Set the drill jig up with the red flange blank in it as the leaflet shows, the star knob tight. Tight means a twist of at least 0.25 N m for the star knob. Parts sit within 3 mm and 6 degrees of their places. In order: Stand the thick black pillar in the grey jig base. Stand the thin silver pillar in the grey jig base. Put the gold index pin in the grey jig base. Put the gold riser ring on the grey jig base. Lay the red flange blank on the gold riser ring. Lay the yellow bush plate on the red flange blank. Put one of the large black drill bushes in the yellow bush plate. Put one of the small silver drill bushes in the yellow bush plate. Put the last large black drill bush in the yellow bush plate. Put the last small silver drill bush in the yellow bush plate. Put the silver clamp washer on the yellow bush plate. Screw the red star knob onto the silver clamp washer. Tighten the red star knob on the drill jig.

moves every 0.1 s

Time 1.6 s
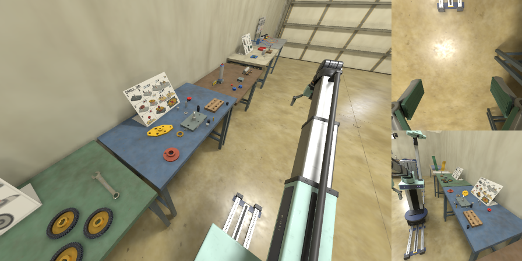C545 R661617411498600501417498556096e646567390

hold
B502500500
B508500500
B517500500
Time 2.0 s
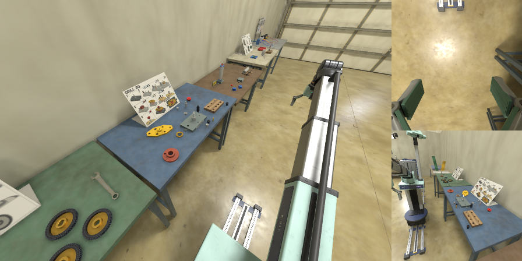C545 R661616411499600501417498556096e646567391

B526500500
B534500500
B541500500
B547500500
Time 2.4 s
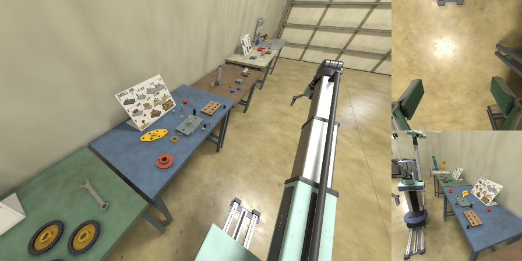C545 R662617412499600501417498556096e646567389

B553500501
B559500501
B563499500
B566499500
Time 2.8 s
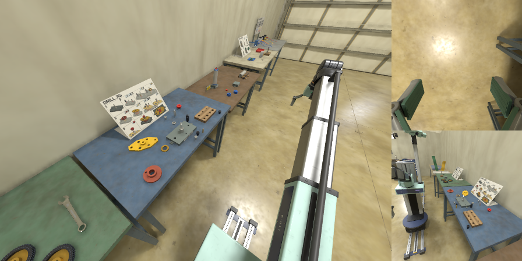C544 R660613419499600501417498555096e643563396

B568500500
B570500500
B571500500
B570500501
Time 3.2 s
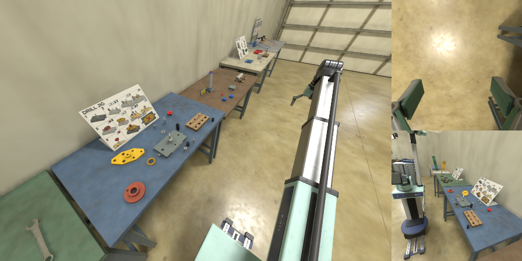C546 R662616418499600501417498556096e645566395

B568500501
B565499500
B561499500
B556500500
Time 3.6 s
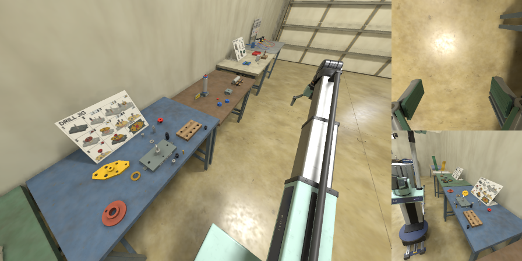C545 R660615413498600501417498556096e644565390

B551500500
B545500500
B538500500
B531500501
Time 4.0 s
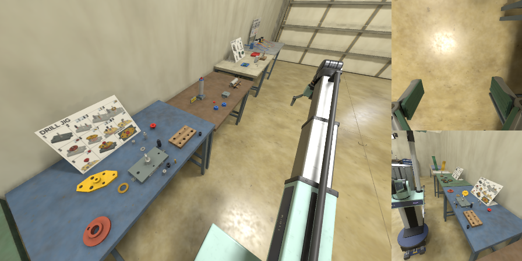C545 R660611411498600500417498556096e646560390

B523500501
B514500500
B506500500
B501500504
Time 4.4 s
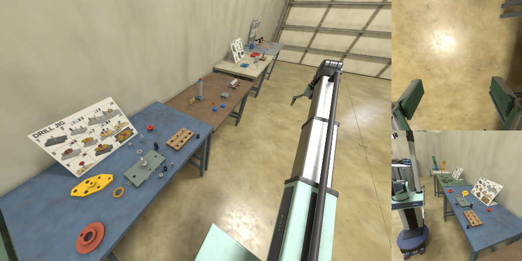C545 R659617413498600501417498555096e645567393

B500500513
B500500523
B500500533
B500500542
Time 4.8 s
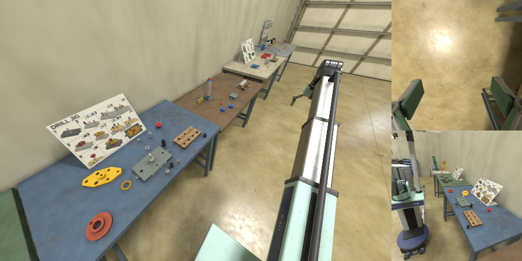C545 R661614411498600501416498554096e650564388

B500500551
B501500558
B501500565
B500499570
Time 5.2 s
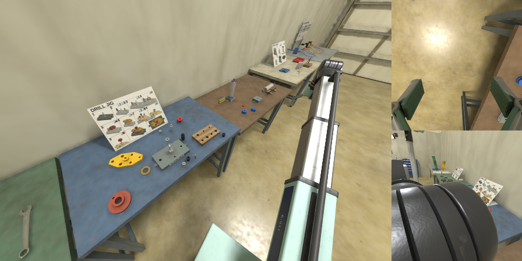C545 R659619414499600500415499553096e650569391

B499500574
B500501577
B500500580
B500499581
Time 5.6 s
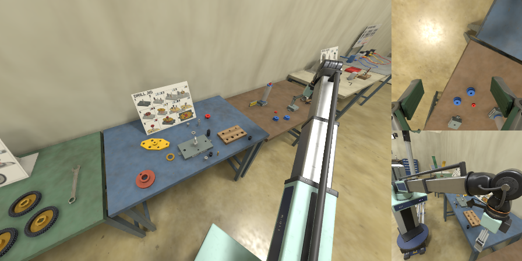C546 R655615414499600500415499553096e646565390

B500500579
B500500577
B500500574
B500500570
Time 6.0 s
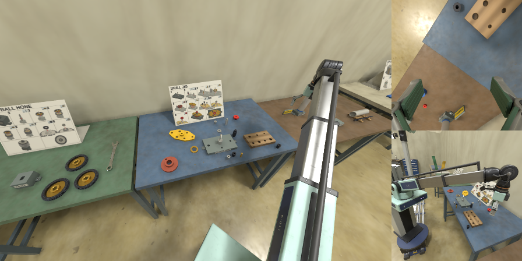C546 R658618410499600500416499554096e649568387

B500500564
B500500557
B500500549
B500500541
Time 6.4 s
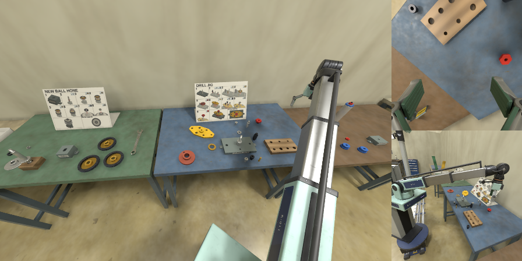C546 R658616412499600500416499554096e646566390

B500500532
B500500522
B500500512
hold
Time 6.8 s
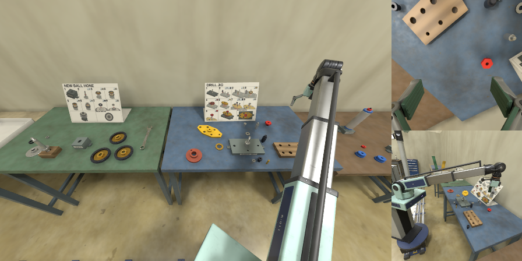C546 R656618410499600500417499556096e642568390

hold
hold
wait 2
R498501498500499500500
R495503496500498500494
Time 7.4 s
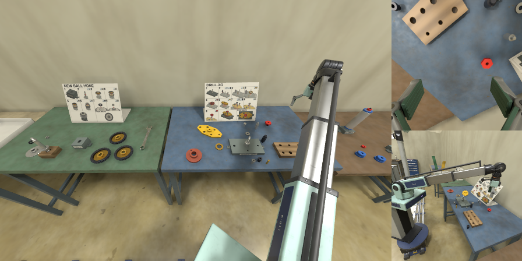C546 R656618410499600501417498556096e642568390

R489506493500496500500
R484510489500493500486
R477514484500490500500
R472517480500488500492
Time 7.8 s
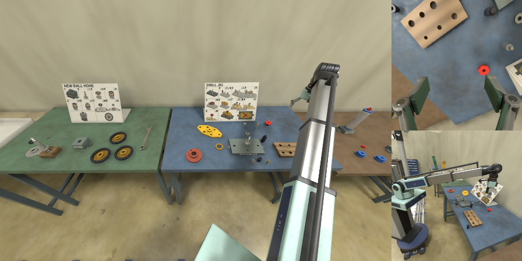C546 R651621407498600500413498550082e637571386

R466519478500486500500
R462521477500485500491
R460522476500484500500
R460523475500484500493
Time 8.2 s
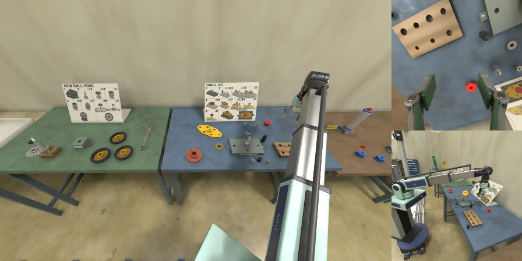C546 R639629399499600500406499533065e625578378

R461523474500483500500
R461523474500483500500
R463522475500484500500
R465520477500486501500
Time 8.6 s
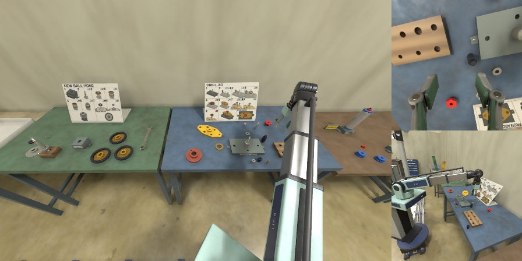C546 R625637391499600500401499513058e612586368

R470517481500488501500
R476513485500491500500
R484509490500493500500
R490506494
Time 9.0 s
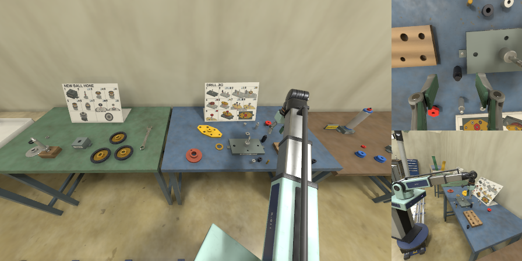C546 R615642385499600500400499501058e603590362

R495503497
hold
hold
hold
R500502501
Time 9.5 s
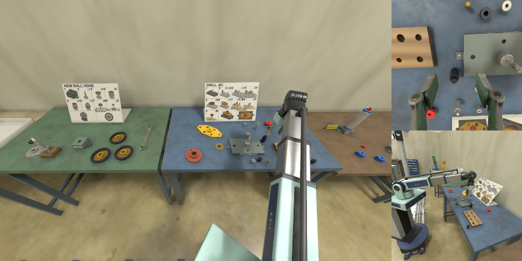C546 R614643385498600500400498499058e602591361

R500504503
R501508508
R503511513500499500500
R504515518
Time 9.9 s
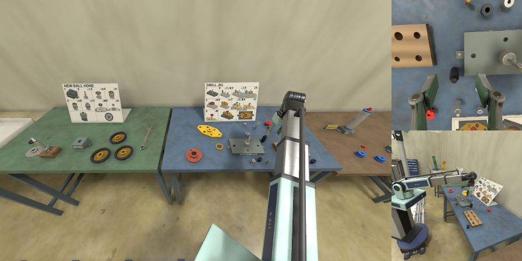C546 R614645387498600500400498499058e603593363

R504519521
R503523524
R503527525
R503530523
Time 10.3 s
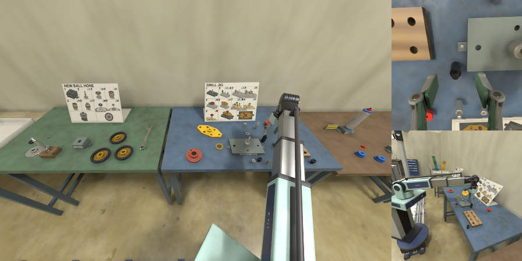C546 R616652395498600500400498499058e604599371

R502533517
R501533510500500500500
R499532504
R499528502
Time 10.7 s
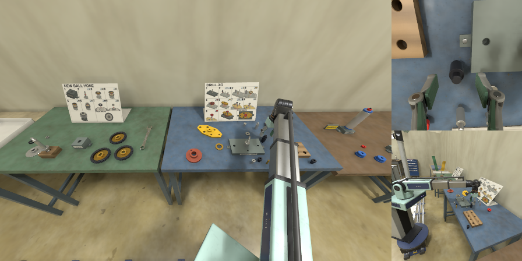C546 R616664400498600500400498499058e605609375

R499523500
R500516500
R500511500
R500506501
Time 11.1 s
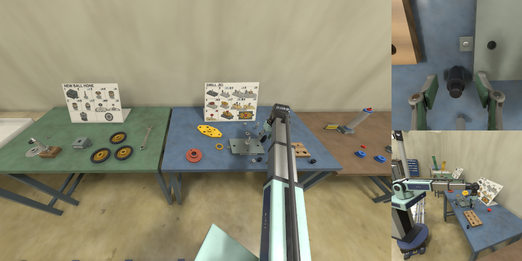C546 R616671400498600500400498499058e605615375

hold
hold
hold
R500500500500500500487
R501500500500500500473
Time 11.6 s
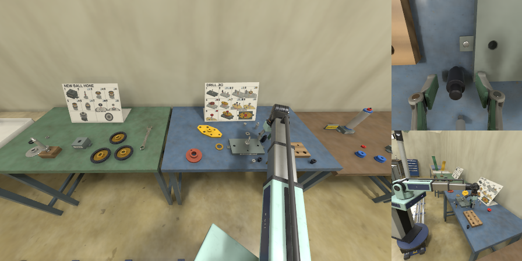C546 R616672400498600500400498499058e605616375

hold
hold
hold
R500500500500500500492
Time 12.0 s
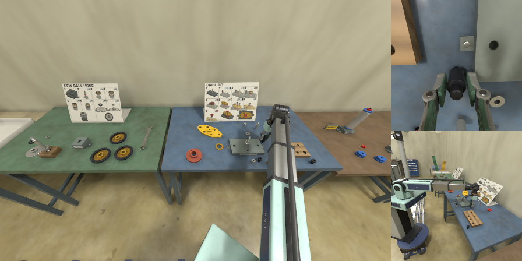C546 R616672400498600500400498499031e605616375

hold
hold
R500500500500500500490
R500500500500500500490
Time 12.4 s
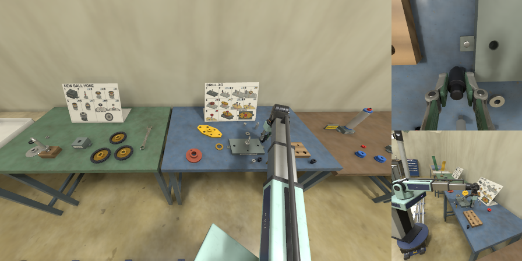C546 R616672400498600500400498499025e605616375

R500500500500500500490
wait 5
R500497500
R500493500
R501486500
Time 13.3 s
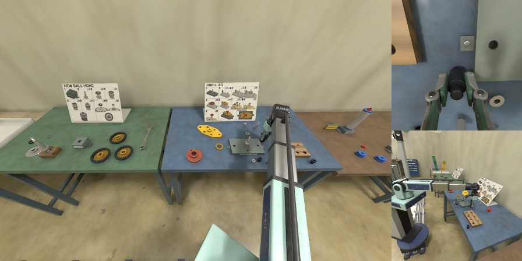C546 R616671400498600500400498499025e605615375

R500479500
R497471500
R492467500
R479472501
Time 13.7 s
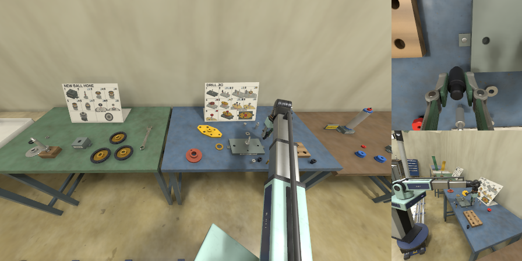C546 R615662400498600500400498499025e604608375

R465481503
R456490504
R452495504
R452498504
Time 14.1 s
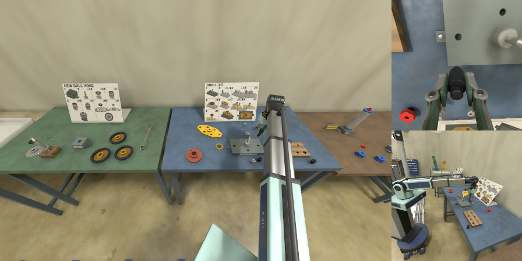C546 R604657401499600500400499499025e592603376

R451499504
R451499500
R451500496
R452501491
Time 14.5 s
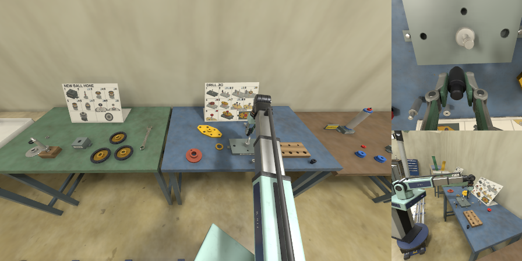C546 R585657402499600500400499499025e577603376

R453502488
R454503485
R457504482
R467506476
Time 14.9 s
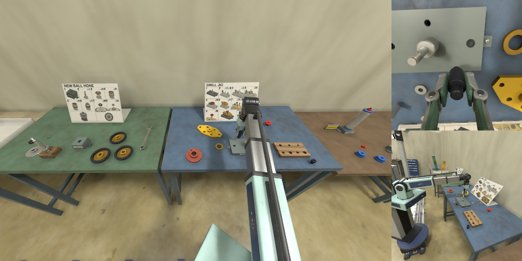C546 R568658397499600500400499499025e563605371

R480508471
R491512475
R497516483
R499515492
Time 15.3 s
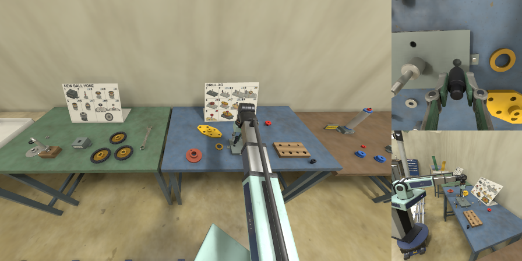C546 R563662388498600500400498499025e558608362

R501511497
R501505499
hold
R500500500
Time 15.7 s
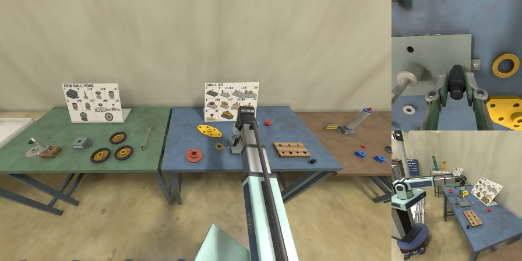C546 R563665388498600500400498499025e558611362

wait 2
R499500500
hold
R499501500
R499502500
R500503500
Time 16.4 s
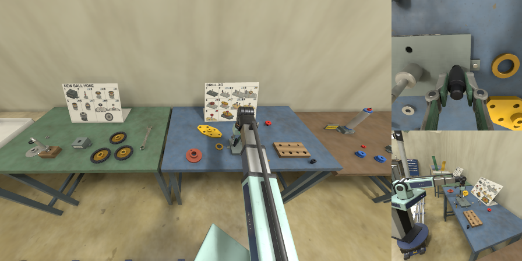C546 R563666388498600500400498499025e558611362

R500503501
R500503501
R500503500
R500504500
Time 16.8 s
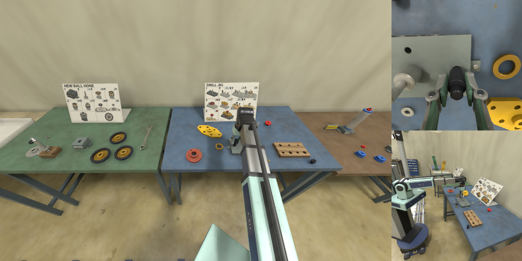C546 R563667388498600500400498499025e558612362

R500505501
R500504501
R500503500
R500503500
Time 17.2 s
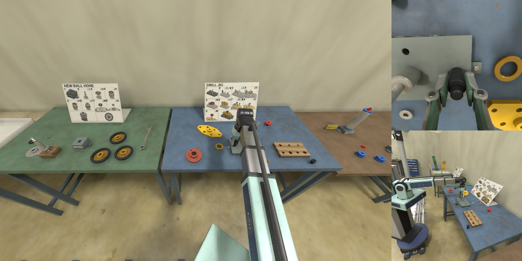C546 R563669388498600499400498499025e558614362

R500502500
R500502500
hold
R500501500
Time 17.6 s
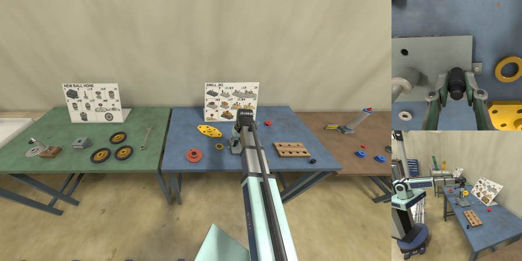C546 R563670388498600500400498499025e558615362

R500501500
R499501500
R499501500
hold
R499502500
hold
R500503500
R500500500
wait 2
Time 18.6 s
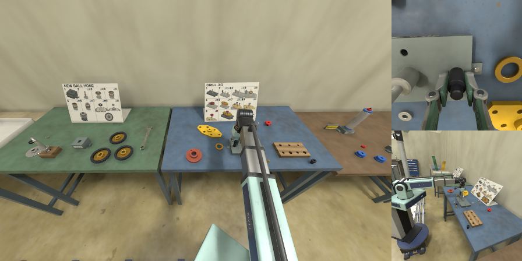C546 R563670388498600500400498499025e558615362

hold
hold
hold
R500500500500500500523
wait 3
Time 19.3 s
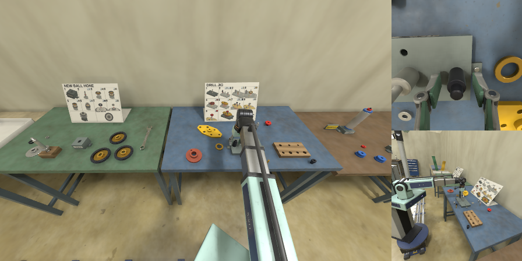C546 R563670388498600500400498499049e558615362

hold
hold
R499497500
R499493500
R499485500
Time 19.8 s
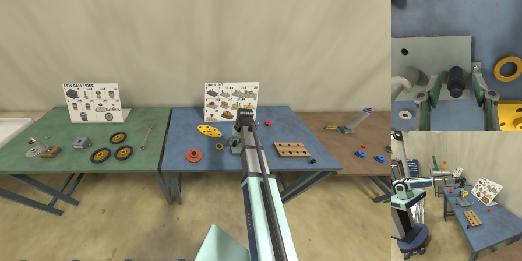C546 R562668388498600500400498499048e558614362

R500478500
R500469501
R502463502
R507458506
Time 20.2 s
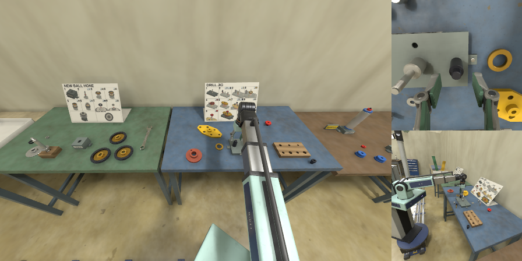C546 R563657388498600500400498499048e558606362

R515459511
R525471520
R534486528
R540497533
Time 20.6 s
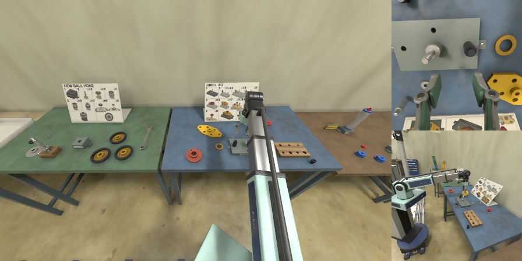C546 R572648395498600500400498499048e565596368

R541502535
R542503536
R542503537
R541502537
